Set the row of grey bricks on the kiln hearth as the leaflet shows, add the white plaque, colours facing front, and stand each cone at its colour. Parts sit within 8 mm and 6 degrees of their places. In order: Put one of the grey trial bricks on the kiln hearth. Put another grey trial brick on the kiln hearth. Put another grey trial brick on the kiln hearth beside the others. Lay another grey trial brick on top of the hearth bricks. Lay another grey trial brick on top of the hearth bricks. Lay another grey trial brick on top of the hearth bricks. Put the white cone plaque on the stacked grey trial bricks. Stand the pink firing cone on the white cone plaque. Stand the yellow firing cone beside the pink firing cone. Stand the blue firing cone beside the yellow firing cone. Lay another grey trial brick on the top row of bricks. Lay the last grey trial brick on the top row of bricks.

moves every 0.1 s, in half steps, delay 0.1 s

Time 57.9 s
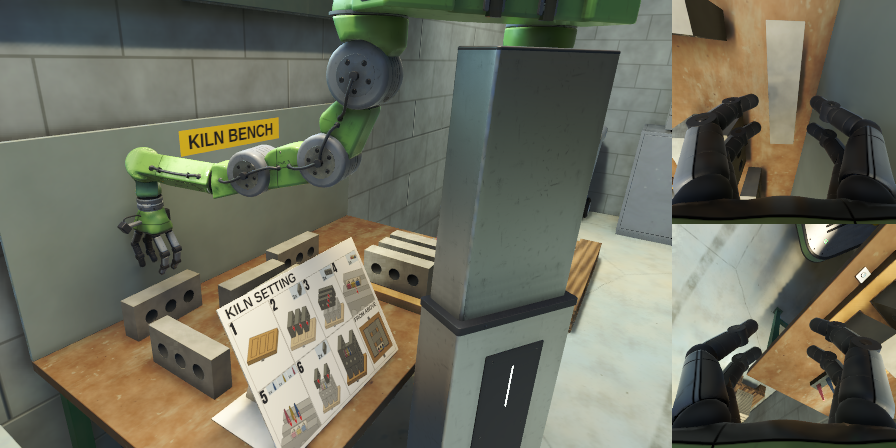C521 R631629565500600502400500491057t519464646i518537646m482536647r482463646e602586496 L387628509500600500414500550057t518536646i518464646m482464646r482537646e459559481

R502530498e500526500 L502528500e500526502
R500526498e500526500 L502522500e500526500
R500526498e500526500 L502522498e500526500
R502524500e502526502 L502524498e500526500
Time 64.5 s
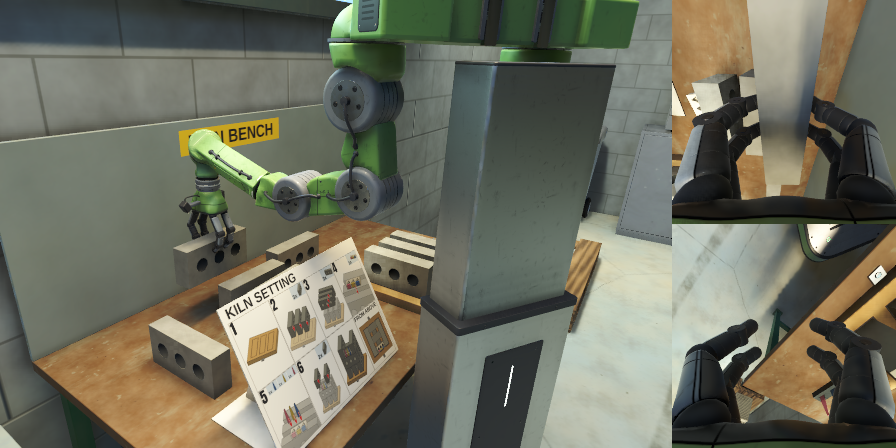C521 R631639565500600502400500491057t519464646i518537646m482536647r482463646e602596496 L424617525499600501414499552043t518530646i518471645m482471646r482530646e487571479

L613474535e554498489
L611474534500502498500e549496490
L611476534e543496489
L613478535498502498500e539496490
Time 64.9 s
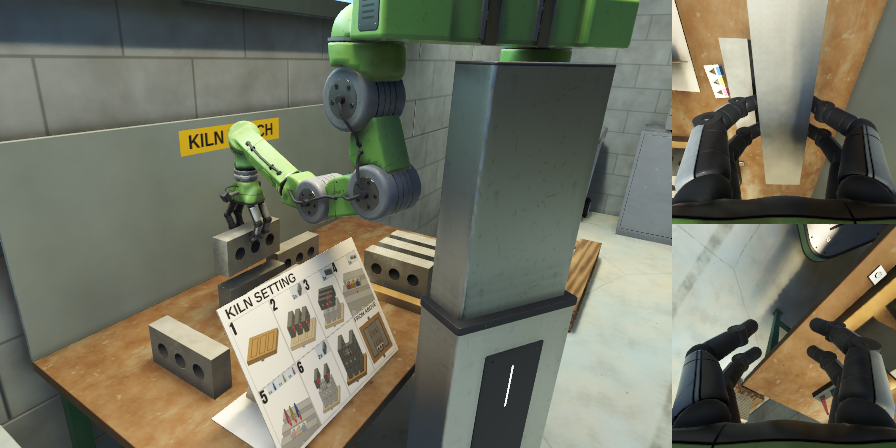C521 R631639565500600502400500491057t519464646i518537646m482536647r482463646e602595496 L444614532499600501415499552043t518530646i518471645m482471646r482530646e496572477

L614482533498502498500e535498491
L612482530500502498500e533498491
L613486526500502498500e529500490
L615488525500502498500e526500493
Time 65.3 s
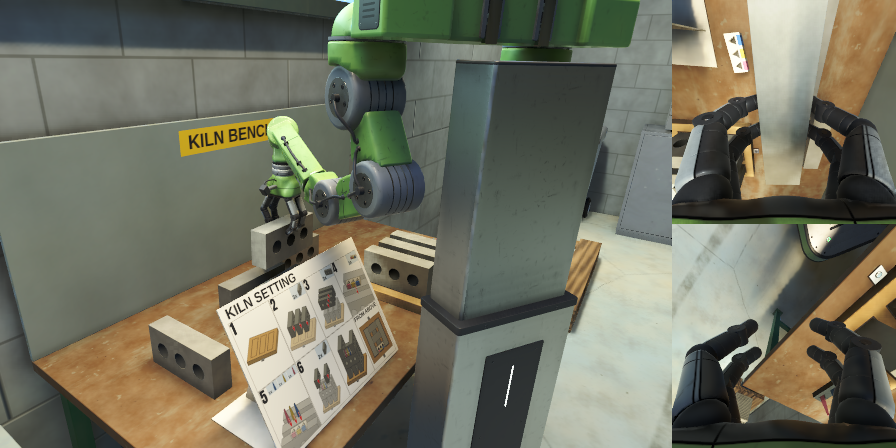C521 R631639565500600502400500491057t519464646i518537646m482536647r482463646e602595496 L471611540499600500415499553043t518530646i518471645m482471646r482530646e506573474

L615490525e523500497
L616490523500502498500e520500502
L616490521e519500506
L617490519500502498500e518498510
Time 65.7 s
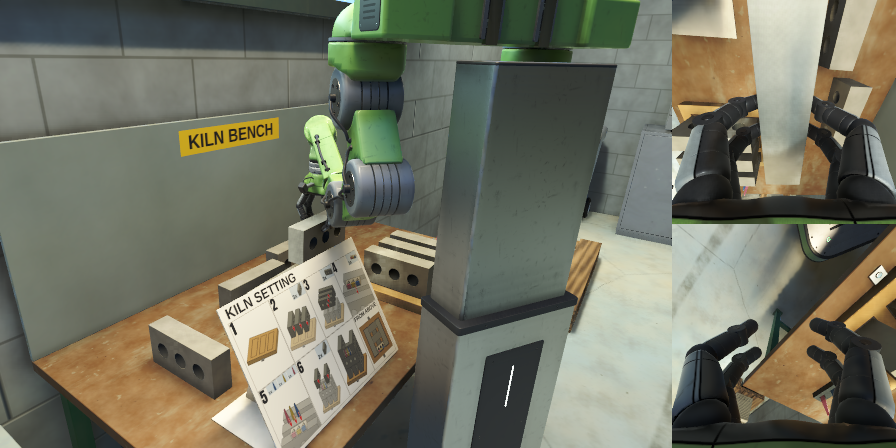C521 R631640565500600502400500491057t519464646i518537646m482536647r482463646e602596496 L495611545499600500416499554043t518530646i518471645m482471646r482530646e510574474

L617490517e520492512
L617490517500502498500e521492517
L614488514e524490522
L614488514500502498500e526488524
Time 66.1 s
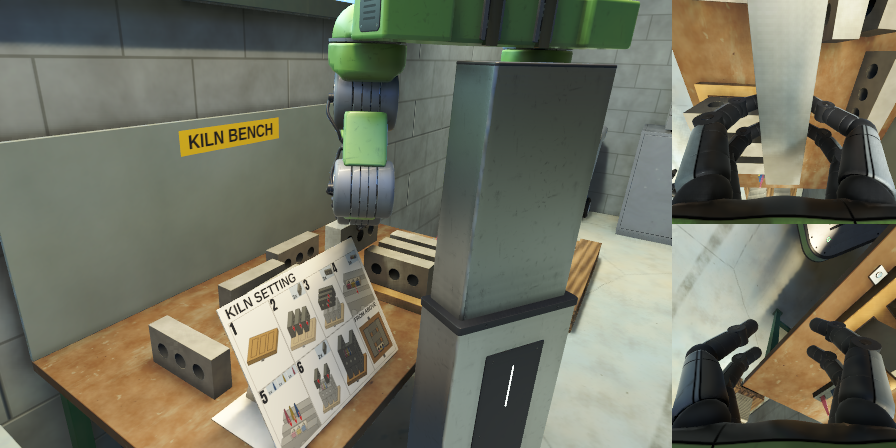C521 R631640565500600502400500491057t519464646i518537646m482536647r482463646e602596496 L516611549499600500417499555043t518530646i518471645m482471646r482530646e514573477

L612490512e529486527
L612490510e533486530
L613490508e536490530
L613488506502502498500e542492532
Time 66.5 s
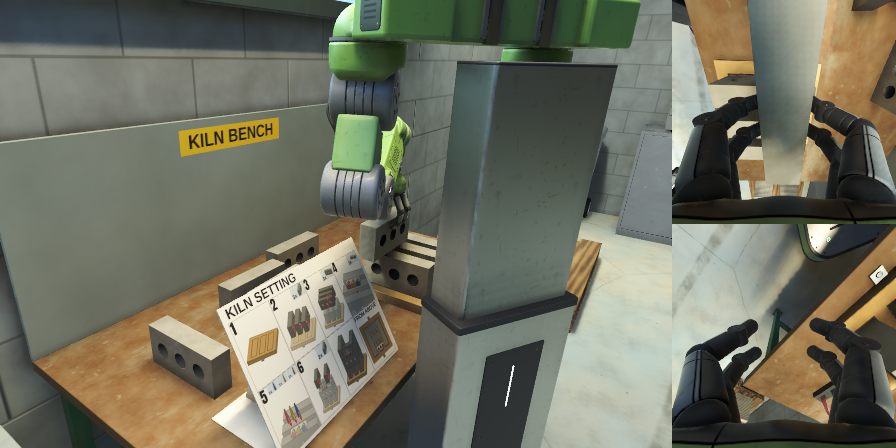C521 R631640565500600502400500491057t519464646i518537646m482536647r482463646e602596496 L543611553499600500417499556043t518530646i518471645m482471646r482530646e522571484

L606488502e542494532
Re502500502 L600488501e545494530
Re500496502 L588490501e541494527
L574492500500502498500e536488522
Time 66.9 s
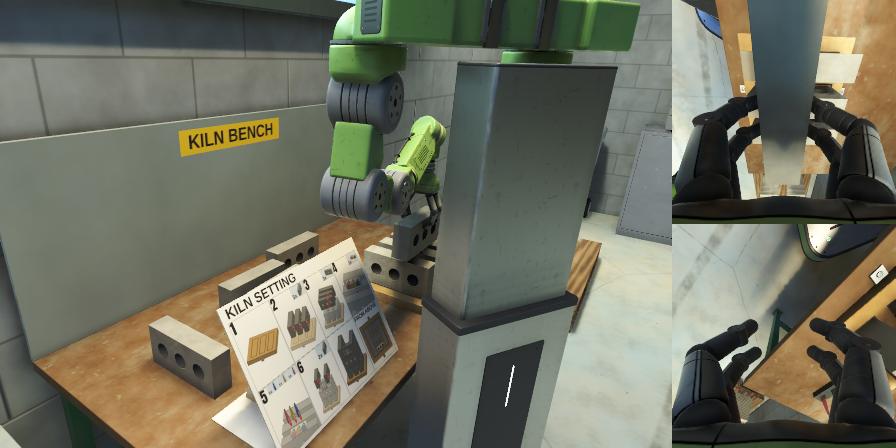C521 R631640565500600502400500491057t519464646i518537646m482536647r482463646e602596496 L565611555499600500418499557043t518530646i518471645m482471646r482530646e531570491

L554498497
L537502498
L519508496
L505510497
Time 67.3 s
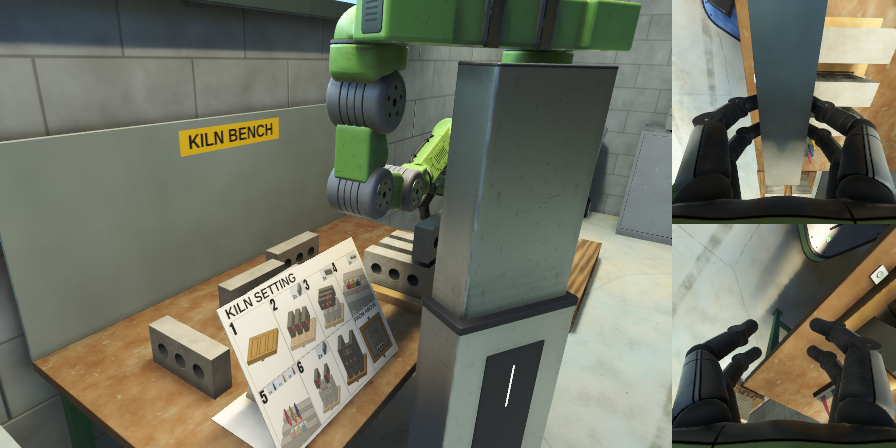C521 R631640565500600502400500491057t519464646i518537646m482536647r482463646e602596496 L576613555499600500418499557043t518530646i518471645m482471646r482530646e536571493

L498506498
L497498497
hold
hold
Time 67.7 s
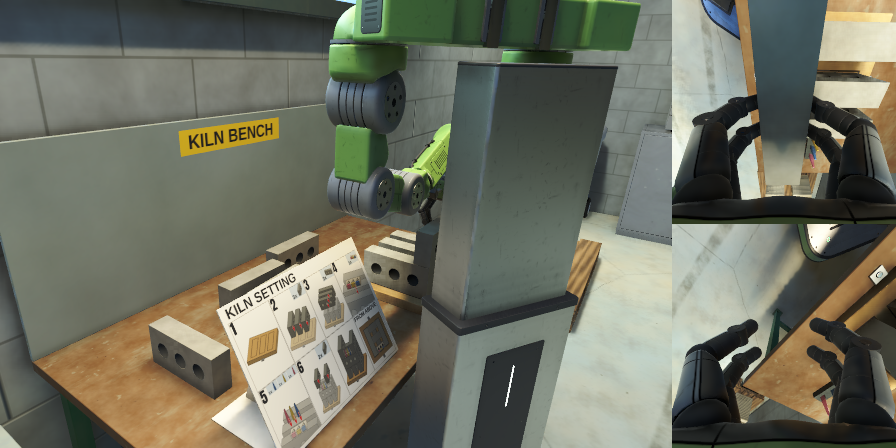C521 R631640565500600502400500491057t519464646i518537646m482536647r482463646e602596496 L576616555499600500418499557043t518530646i518471645m482471646r482530646e535572493

hold
hold
hold
L497492495
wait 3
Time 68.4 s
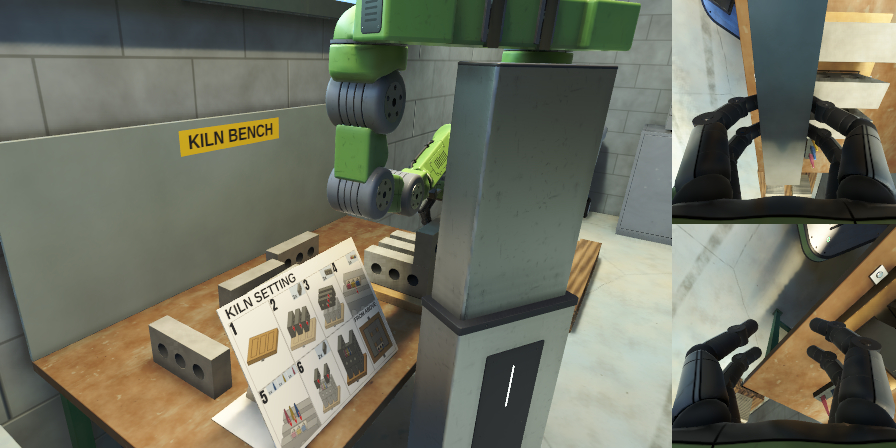C521 R631640565500600502400500491057t519464646i518537646m482536647r482463646e602596496 L576616555500600500418499557043t518530646i518471645m482471646r482530646e535572493

L499500496t500482495i500526492m500526492r500474492
Lt500499500i500501500m500501500r500499500
Lt500501500i500499500m500499500r500501500
Lt500501500i500499500m500499500r500501500
Lt500501500i500499500m500499500r500501500
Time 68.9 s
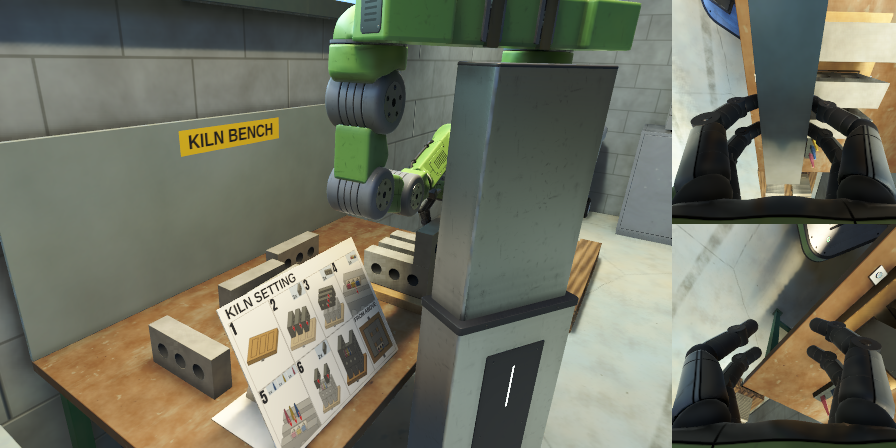C521 R631640565500600502400500491057t519464646i518537646m482536647r482463646e602596496 L576616555500600501418499557048t518532646i518469646m482469646r482533646e535573493

Lt500502500i500498500m500498500r500501500
Lt500509500i500491500m500490500r500508500
Lt500509500m500491500r500509500
Lt500505500r500506500
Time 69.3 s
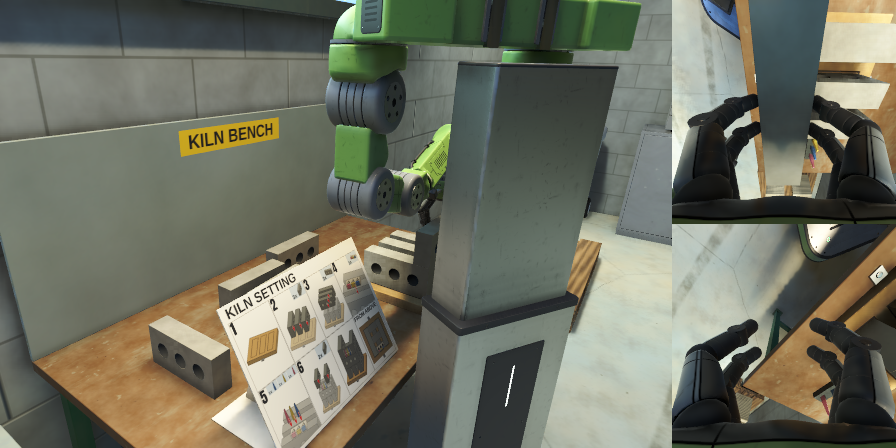C521 R631640565500600502400500491057t519464646i518537646m482536647r482463646e602596496 L576616555499600500418499557062t518540646i518462646m482462646r482539647e535573493

L498500498
L498488498
L500464498
L490448500i500499501
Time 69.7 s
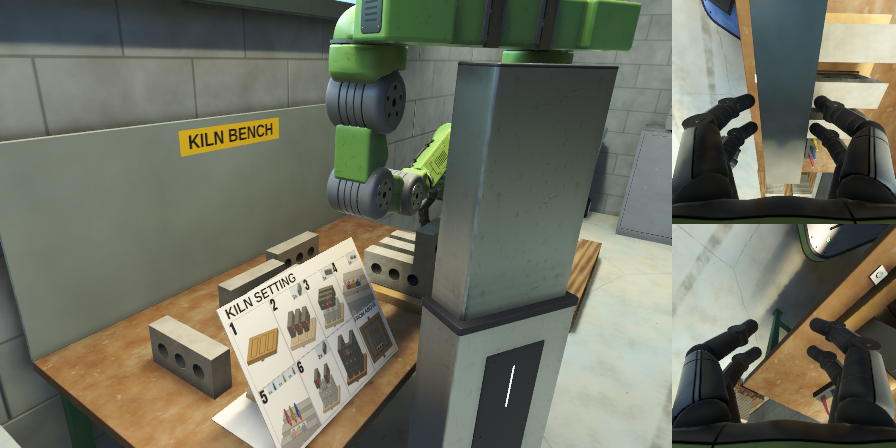C521 R631640565500600502400500491057t519464646i518537646m482536647r482463646e602596496 L576613555499600501418499557065t518541646i518460646m482459646r482541646e535571493

L472444504
L448454511e480464500
Re500494500 L422474522e467470499
L404492528
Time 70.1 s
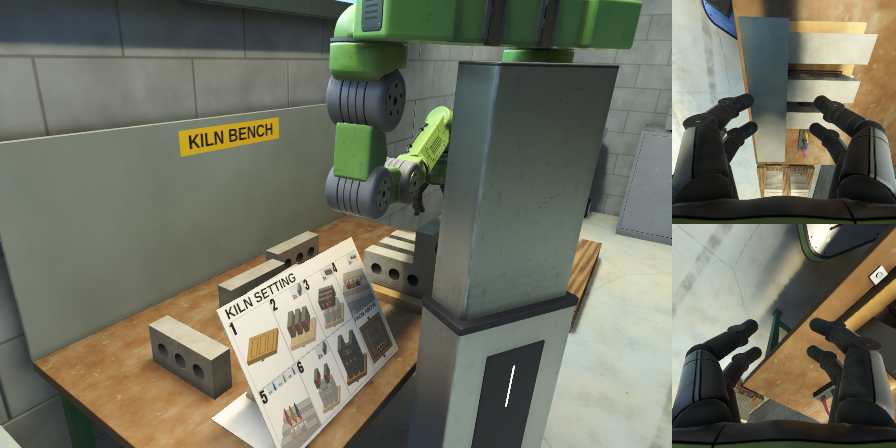C521 R631639565499600502400500491057t519464646i518537646m482536647r482463646e602595496 L568604557500600501418499557067t518541646i518459647m482459646r482541646e533566493

L397506531
L397510533
L397514531
L399514531
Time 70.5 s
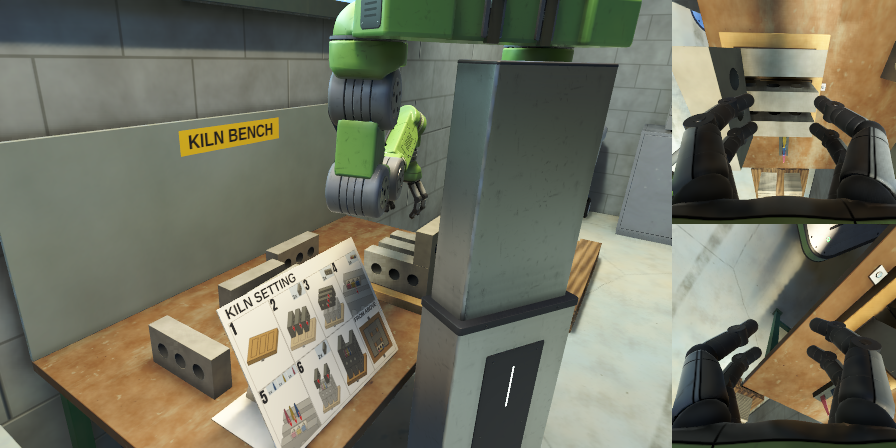C521 R631640565500600502400500491057t519464646i518537646m482536647r482463646e602595496 L544606565500600500418500557066t518541646i518459647m482459646r482541646e523564494

L401516534
L400518536
L401518534
L403518534
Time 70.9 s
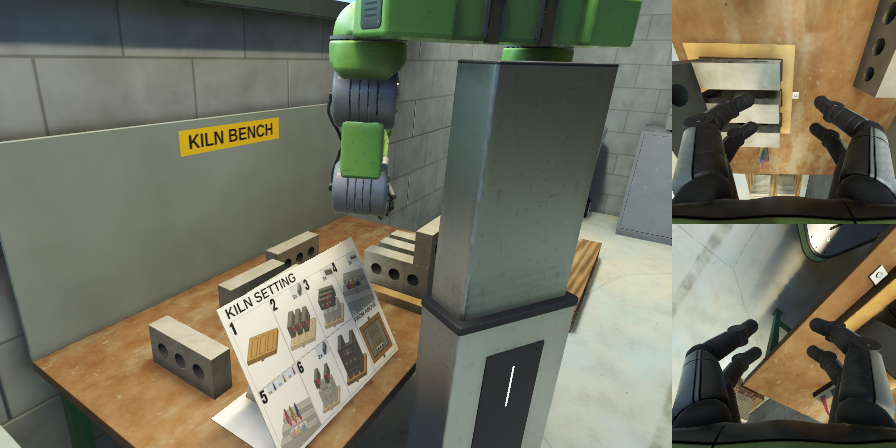C521 R631640565500600502400500491057t519464646i518537646m482536647r482463646e602595496 L525610572500600500418500557066t518541646i518459647m482459646r482541646e518565497

L403522534
L401526534
L401530532
L401532530
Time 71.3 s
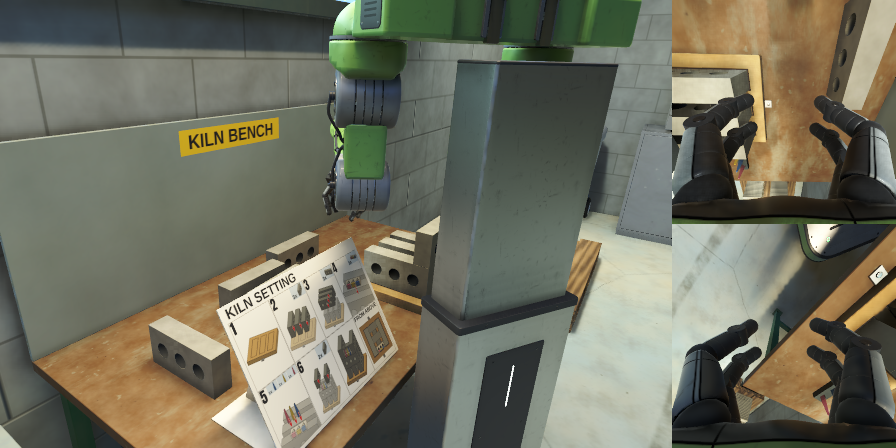C521 R631640565500600502400500491057t519464646i518537646m482536647r482463646e602595496 L501616580500600500418500557066t518541646i518459647m482459646r482541646e508566505

L402534528502498500500
L402538526
L403542524
L414540520504500501500
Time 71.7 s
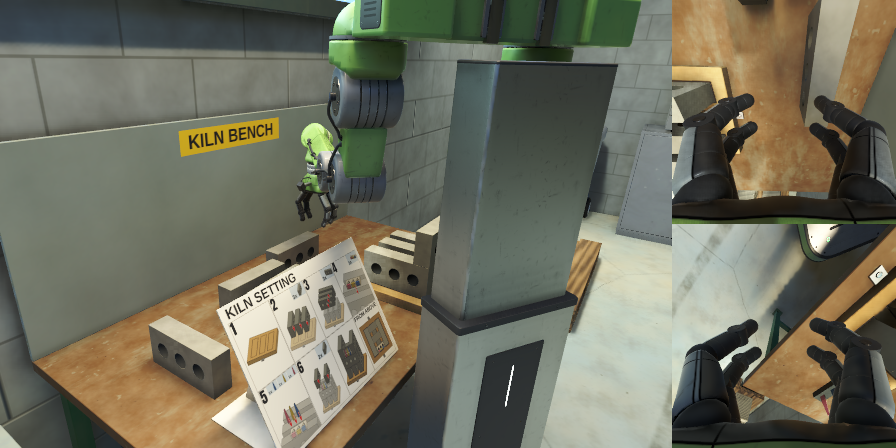C521 R631639565500600502400500491057t519464646i518537646m482536647r482463646e602595496 L480625586500600499418501557066t518541646i518459647m482459646r482541646e499565513

L429532517
L449524509
L468514505
L484508501
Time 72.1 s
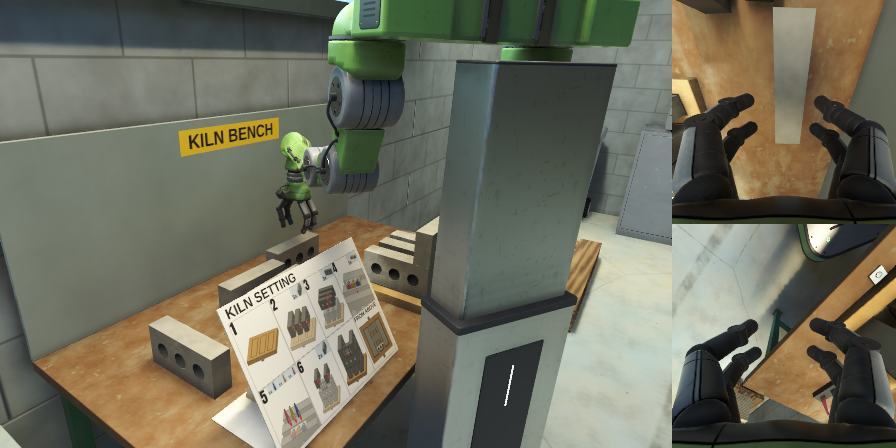C521 R631639565500600502400500491057t519464646i518537646m482536647r482463646e602595496 L468631589501600500418500557066t518541646i518459647m482459646r482541646e493564517

L492500500
L496500499
hold
hold
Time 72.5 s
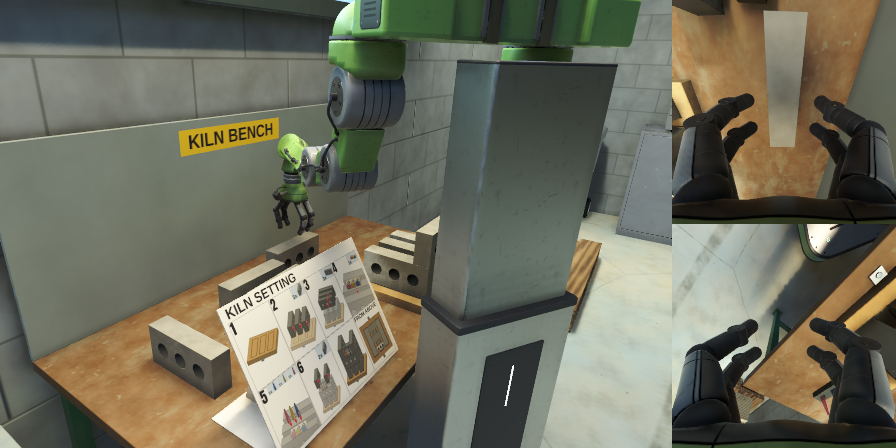C521 R631639565500600502400500491057t519464646i518537646m482536647r482463646e602595496 L467631590500600501418500557066t518541646i518459647m482459646r482541646e492564517

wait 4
L502498498
hold
L500498498
hold
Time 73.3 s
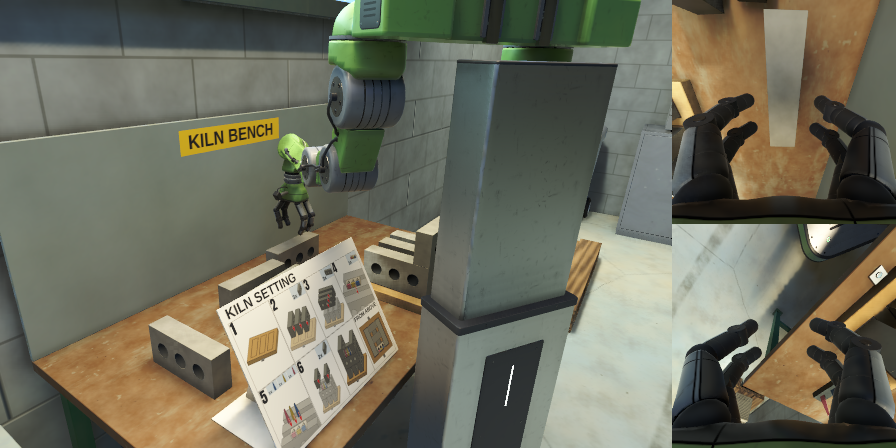C521 R631639565500600502400500491057t519464646i518537646m482536647r482463646e602595496 L467631590500600501418499557066t518541646i518459647m482459646r482541646e493564517

Re502514502 L498502498e500512502
L499522496e500518502
L499544494
L499552496
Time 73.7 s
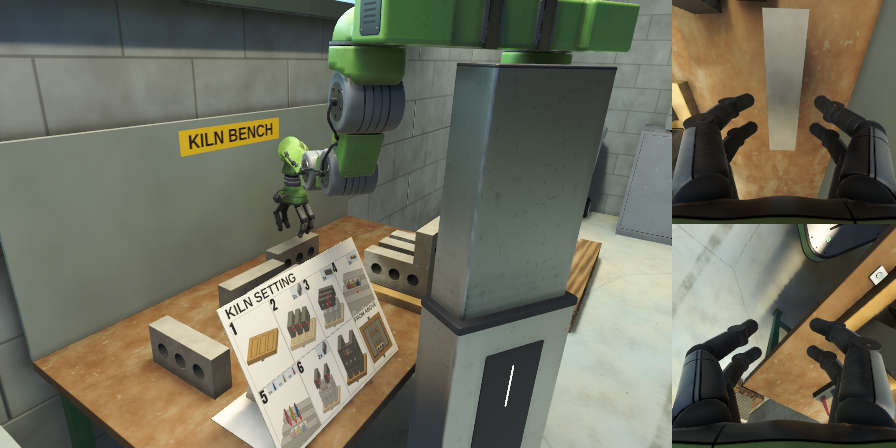C521 R631639565500600502400500491057t519464646i518537646m482536647r482463646e602597497 L467634590500600501418500557066t518541646i518459647m482459646r482541646e493567517

L499552496
L499540496
L499526496
L500512498
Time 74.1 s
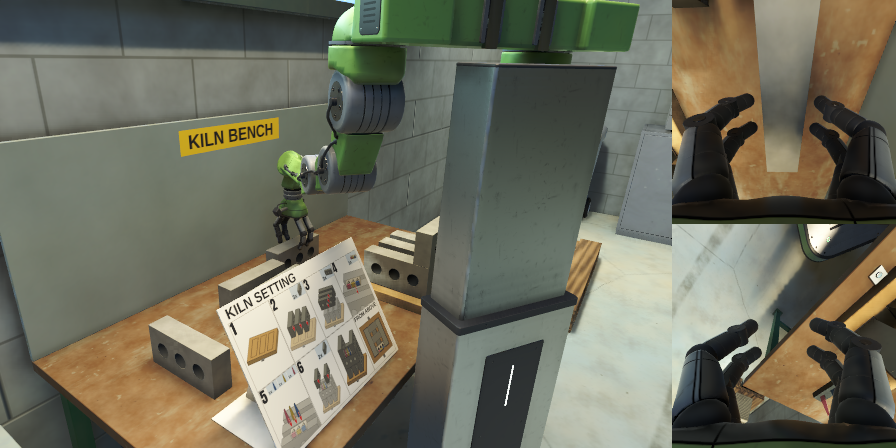C521 R631639565500600502400500491057t519464646i518537646m482536647r482463646e602597497 L467645589500600500418500557066t518541646i518459647m482459646r482541646e492569517

L500506498
L501504496
hold
hold
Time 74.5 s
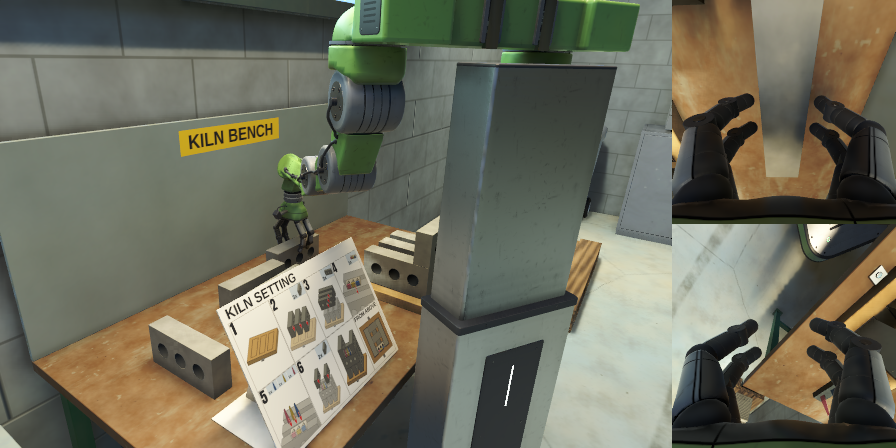C521 R631639565500600502400500491057t519464646i518537646m482536647r482463646e602597497 L467646589500600501418499557066t518541646i518459647m482459646r482541646e492570517

hold
Lt500494500i500506500m500506500r500494500
Lt500489500i500511500m500511500r500489500
Lt500488500i500512500m500512500r500488500
Lt500497500i500506499m500505500r500495499
Lt500486496i500521494m500521494r500479494
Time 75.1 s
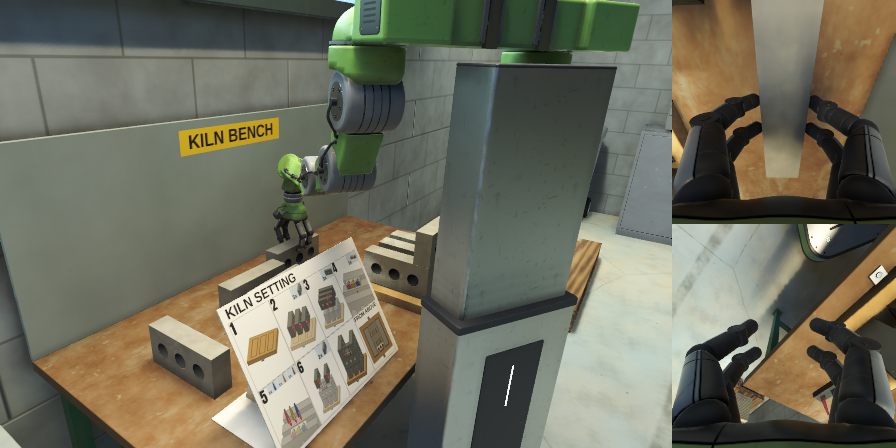C521 R631639565500600502400500491057t519464646i518537646m482536647r482463646e602597497 L467646589500600501418499557048t518531647i518468647m482468646r482532647e492570517

Lt500472490i500539484m500539484r500461484
Lt500465484i500548475m500548475r500452475
Lt500466485i500547476m500547476r500453476
L500490498
L500480498
L500458498
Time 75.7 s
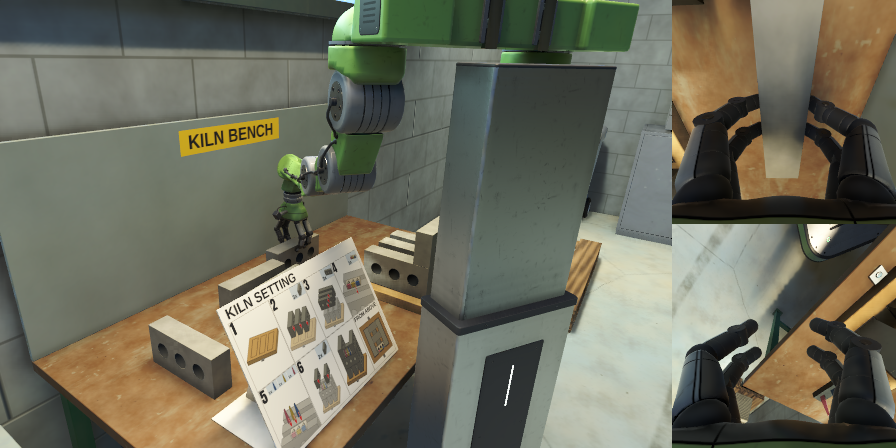C521 R631640565500600502400500491057t519464646i518537646m482536647r482463646e602597497 L467646589500600500418500557043t518529645i518470646m482470646r482529646e492570517

L500432502
L499420504
L500424500
L500442500
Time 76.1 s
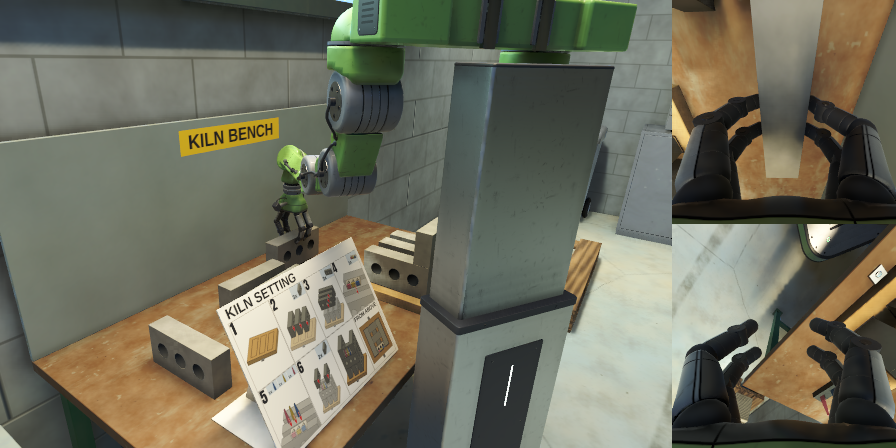C521 R631639565500600502400500491057t519464646i518537646m482536647r482463646e602597496 L467636589500600501418500557043t518529645i518470646m482470646r482529646e493568516

L500462502
L500478502
hold
hold
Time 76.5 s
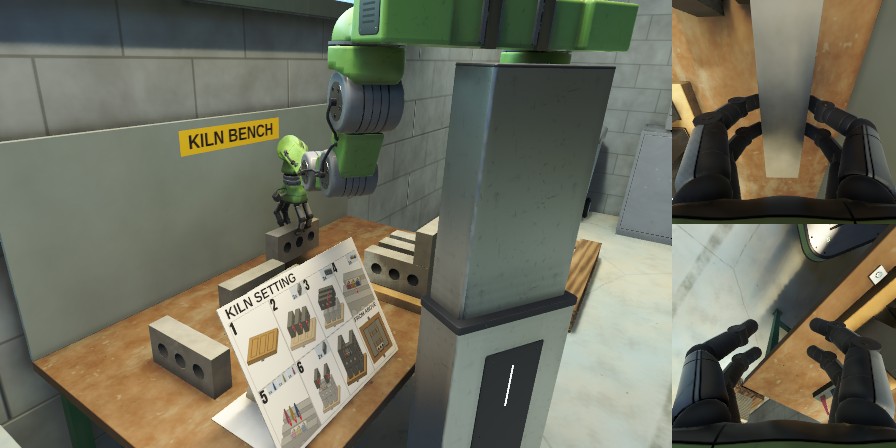C521 R631639565500600502400500491057t519464646i518537646m482536647r482463646e602597497 L466632589500600501418500557043t518529645i518470646m482470646r482529646e493567516

hold
L522476492
L547466490
L577454486
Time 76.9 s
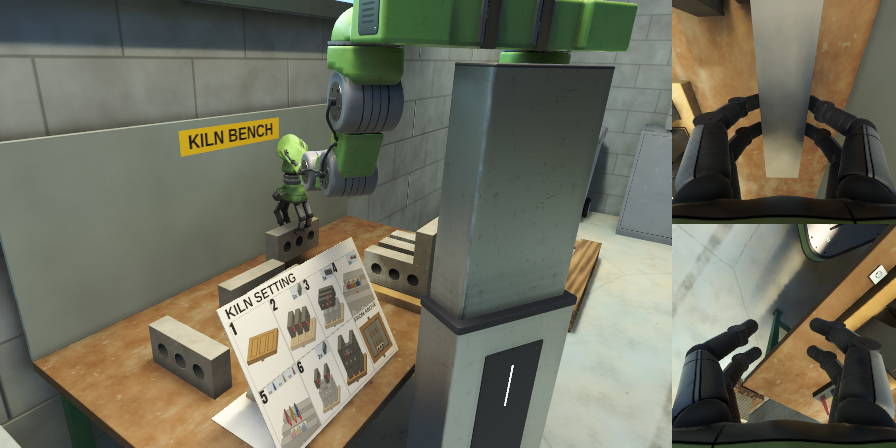C521 R631639565500600502400500491057t519464646i518537646m482536647r482463646e602597496 L469630589500600501418500557043t518529645i518470646m482470646r482529646e495567514

L594448481
L605446478
L607446476
L605446476
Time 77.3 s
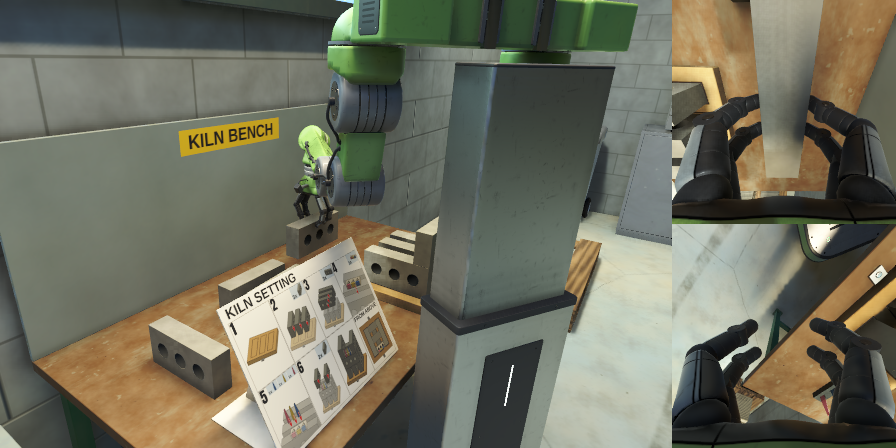C521 R631639565500600502400500491057t519464646i518537646m482536647r482463646e602597496 L486623586499600501418499557043t518529645i518470646m482470646r482529646e502569510

L604446475
L605450469
L608456466
L610460464e539490480
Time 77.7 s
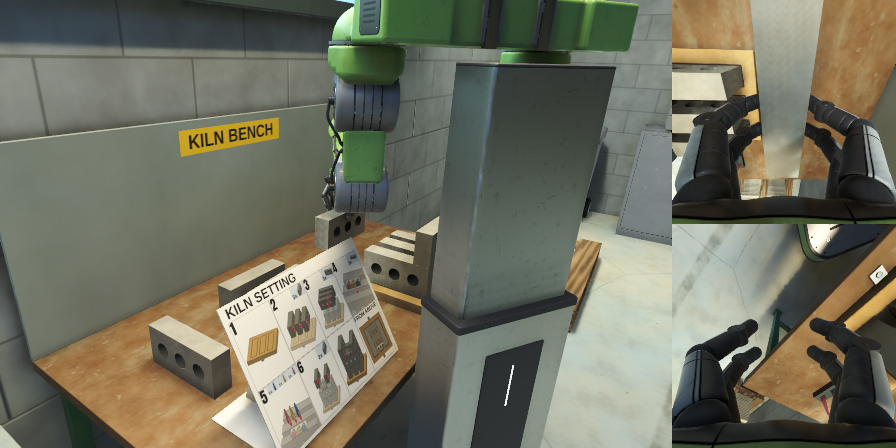C521 R631640565500600502400500491057t519464646i518537646m482536647r482463646e602597497 L508614581499600502418499557043t518529645i518470646m482470646r482529646e511568505

L612462463e539490482
L609468460e537490481
L605478461e535494481
L600486464e534498487
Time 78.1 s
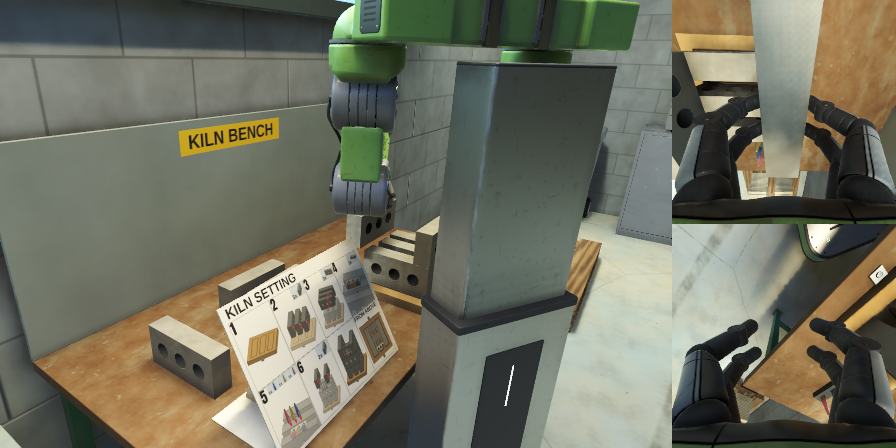C521 R631640565500600502400500491057t519464646i518537646m482536647r482463646e602596497 L531608574499600501418499557043t518529645i518470646m482470646r482529646e520567500

L593494467e533502491
L582500473e529502496
L570502480e525502497
L550502486e518502500
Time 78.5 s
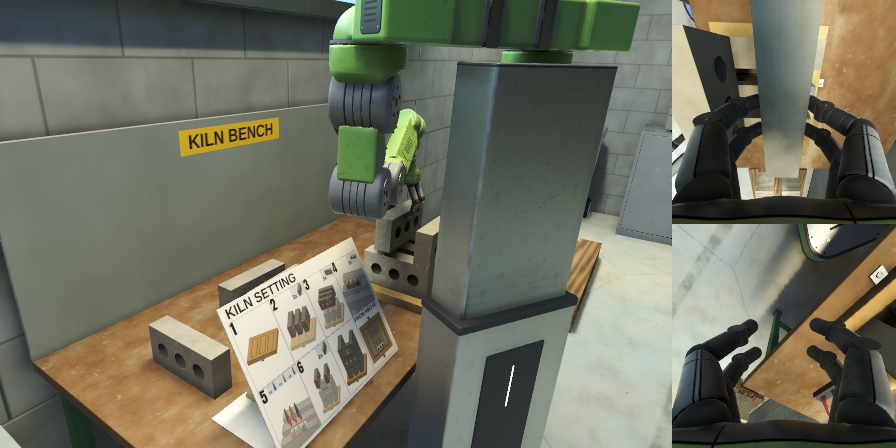C521 R631640565500600502400500491057t519464646i518537646m482536647r482463646e602597497 L551609567499600501418499557043t518529645i518470646m482470646r482529646e527568498

L533504489e512502501
L516506493e506504501
L505506497e502502500
L498502500
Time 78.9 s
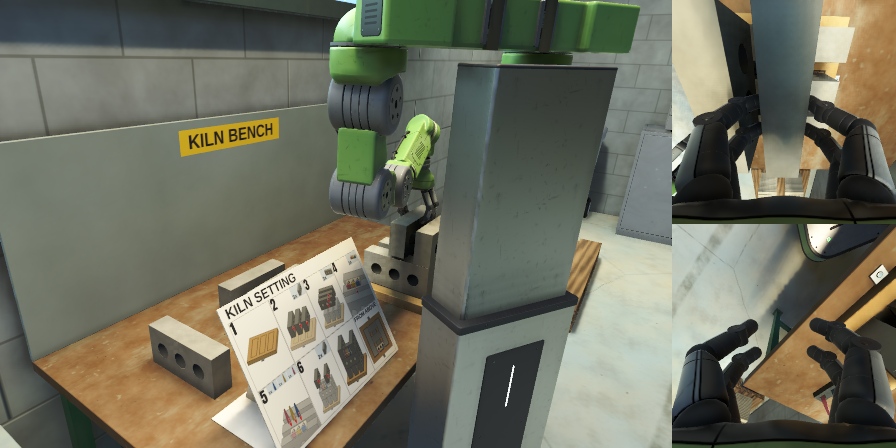C521 R631640565500600502400500491057t519464646i518537646m482536647r482463646e602597497 L559613566500600501418499557043t518529645i518470646m482470646r482529646e530570497

L498498500
hold
hold
Rt500499500m500501500 L499502496t500474491i500537485m500538485r500463485
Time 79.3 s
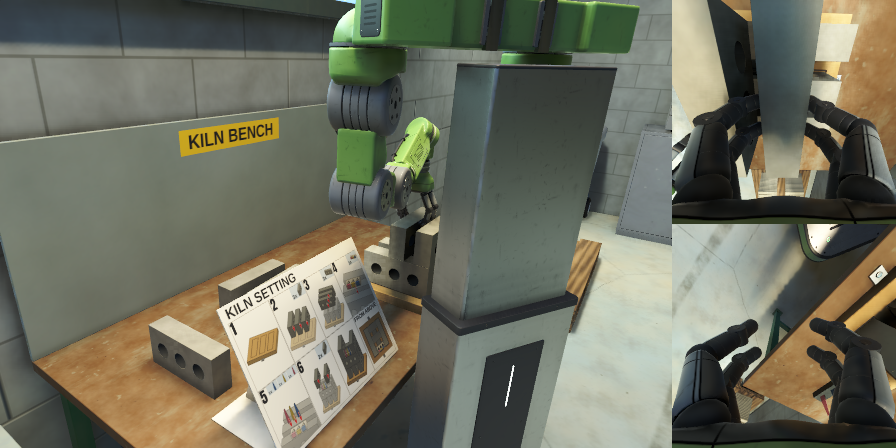C521 R631640565500600502400500491057t519464646i518537646m482536647r482463646e602597497 L559614566500600501418500557043t518529645i518470646m482470646r482529646e530570498

R498494498 Lt500491498i500514497m500514497r500486497
L499500496t500501500i500500501m500500501r500500501
R498496502 L499498496t500501500i500499500m500499500r500501500
R488494518 L499480496t500501500i500498500m500499500r500501500
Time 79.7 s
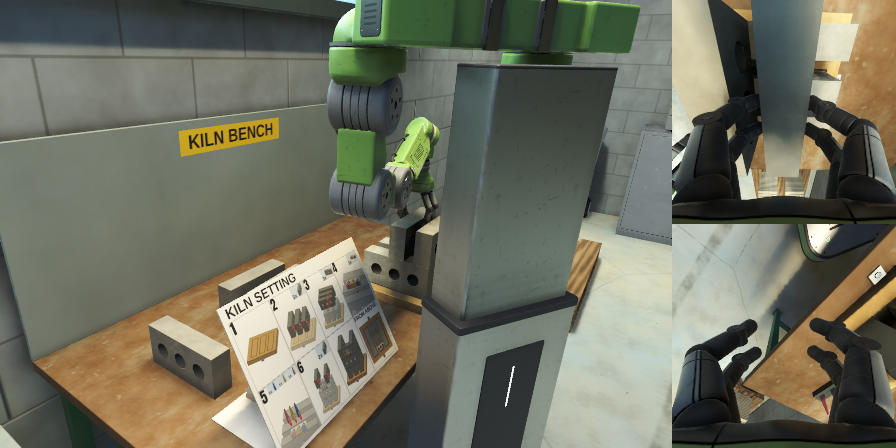C521 R631639565500600502400500491057t519463646i518537646m482537647r482463646e602597497 L559614566500600501418499557047t519531646i518469647m482469647r482531647e530570498

R474488537 L495460497t500501499i500498499m500498499r500501499
R457482558 L476448499500494500500t500503499i500497499m500497499r500502499
R441478573 L451452500500488500500t500503500i500497500m500497500r500503500
R432478579e507492536 L426464500500482500500m500497500r500503500e470470489
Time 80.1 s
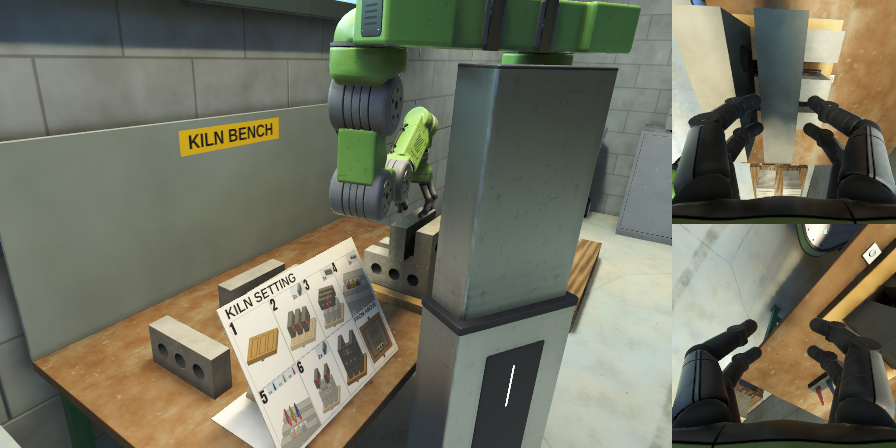C521 R624637575500600501400500491057t519463646i518537646m482537647r482463646e604596502 L556605566500600501416499554052t519534645i518466646m482466646r482533646e529567498

R426480578e503480564 L409478497500474500500t500502501i500498501m500498501e481482492
R420480577 L400490491498468500500
R416482576 L399498486498466500500r500501501
R412484567 L401500483500464502500
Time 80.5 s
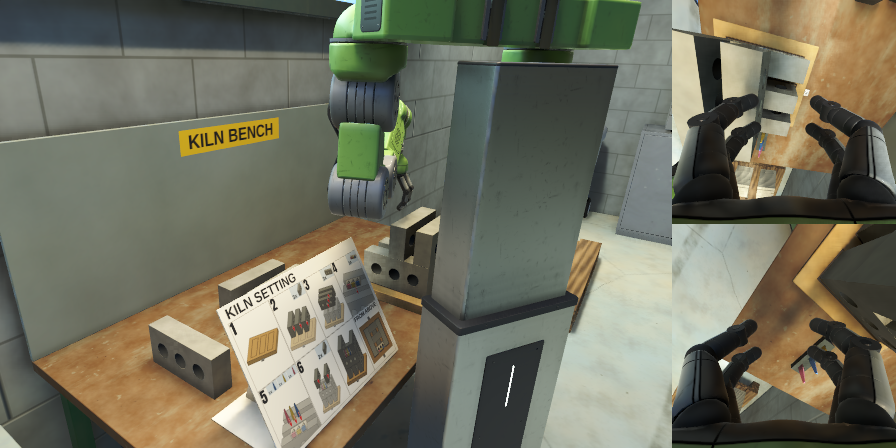C521 R606633594500600501400500491057t519463646i518537646m482537647r482463646e604590520 L534601565501600501406500534057t519536646i518463647m482464647r482536646e520564494

R408484556 L404500481500462502500
R404486545 L409504478500462502500
R400488536 L411506475500462502500
R395490524 L412508473498462502500
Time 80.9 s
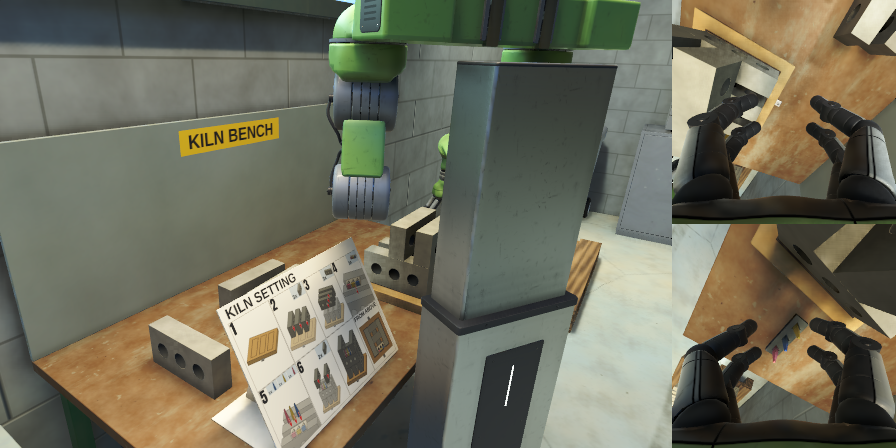C521 R586630605500600501400501491057t519463646i518537646m482537647r482463646e598586531 L515602561500600502400500506057t519536646i518463647m482464647r482536647e513566488

R393490514 L414510473498462502500
R392492499 L418510470500462502500
R393494485e459496510 L421510467500462500500
R393496475 L424508465500464500500e481506482
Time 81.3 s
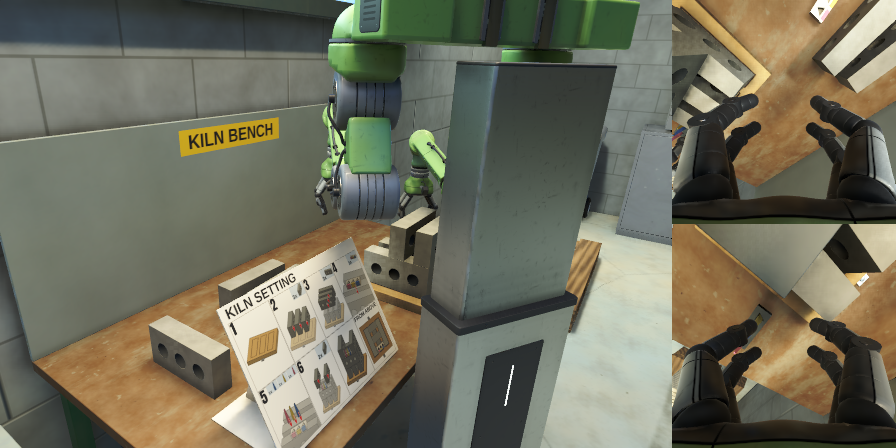C521 R565629606500600501400501491057t519463646i518537646m482537647r482463646e591583535 L499604556500600501402500481057t519536646i518463647m482464647r482536647e510568485

R392498469 L424506465500464502500e483502484
R393498463 L424504463500462502500e485504484
R397502457500504502500 L425506457500462502500e485508484
R400502452500522502500 L423506457500462502500e485506486
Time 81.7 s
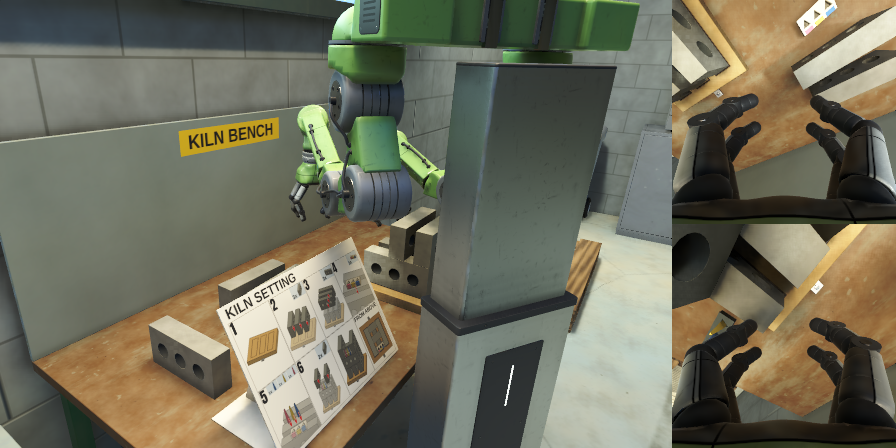C521 R542629599500600502400501491057t519463646i518537646m482537647r482463646e583582535 L483606548500600501411500455057t519536646i518463647m482464647r482536647e506570480

R405502445500544500500 L422506455500462502500
R409502437500562502500 L420508452500462500500
R412502434500570502500 L421508448498464500500
R412502432500562502500 L420506444498466502500
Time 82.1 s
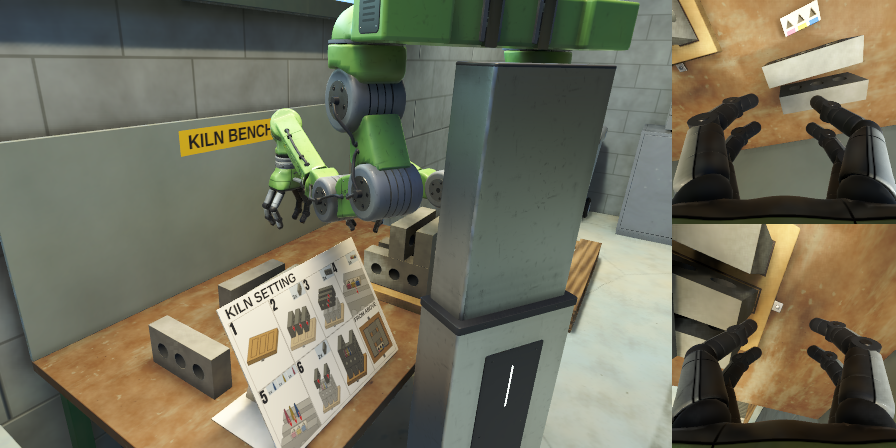C521 R519630586501600501406501533057t519463646i518537646m482537647r482463646e572579530 L464608537500600501429501430057t519536646i518463647m482464647r482536647e502572476

R414502432500548502500e479492491 L421504440500466502500e485498486
R415502429500528502500e459496483 L421502438500468502500
R418502425e457492481 L423500438500472502500
R420502424 L424498435500482502500
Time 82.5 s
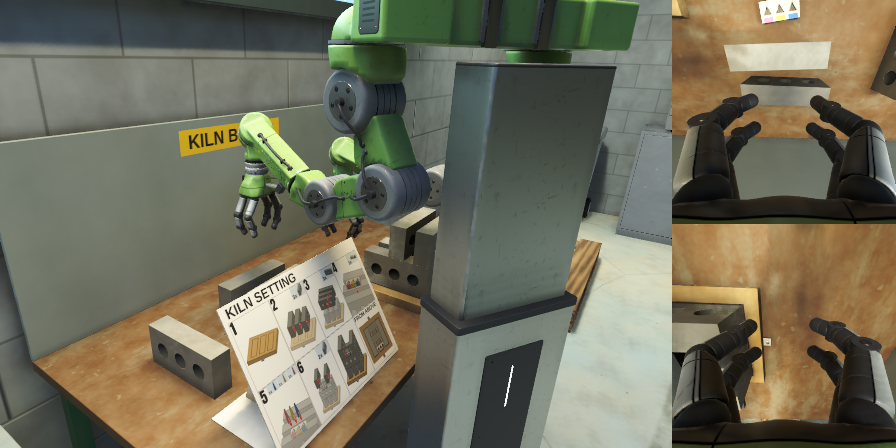C521 R503631573502600501416501554057t519463646i518537646m482537647r482463646e566577527 L449608526500600501445500416057t519536646i518463647m482464647r482536647e499571474

R425502420 L425496431500490502500
R429502419 L428492427
R432500416 L430490426498498502500
R433502412 L434486425
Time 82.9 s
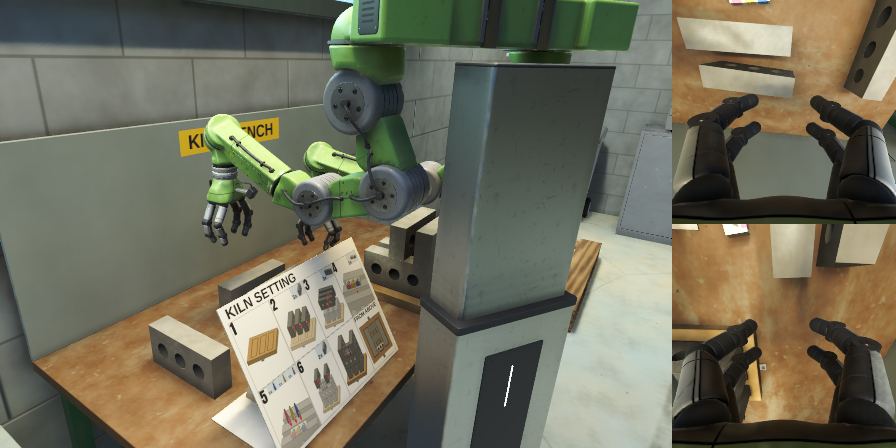C521 R486632556502600501416501554057t519463646i518537646m482537647r482463646e557574522 L432608511500600501451501413057t519536646i518463647m482464647r482536647e494570472

R433502410 L439482421
R437500411 L448480427
R443498414 L458482438
R451498422 L472486457
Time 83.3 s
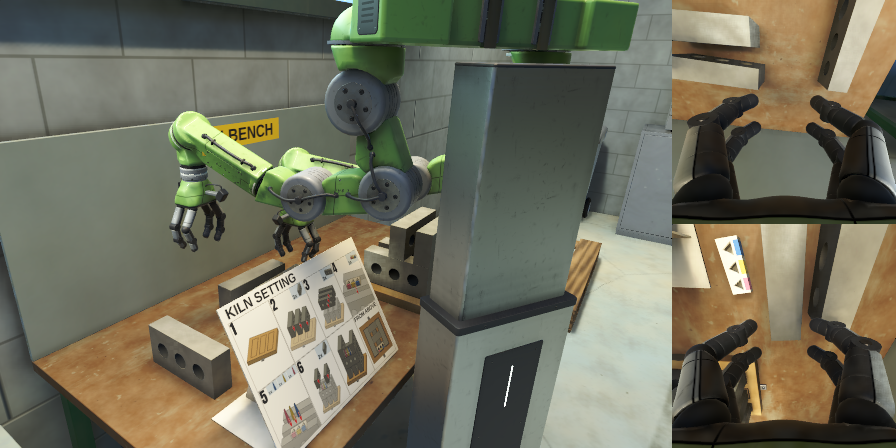C521 R472632537502600501416501553057t519463646i518537646m482537647r482463646e548570516 L419605496500600500452500412057t519536646i518463647m482464647r482536647e488567469

R463498435 L485490474
R475498454 L495494487
R487498473 L499496494
R495496487 L501498496
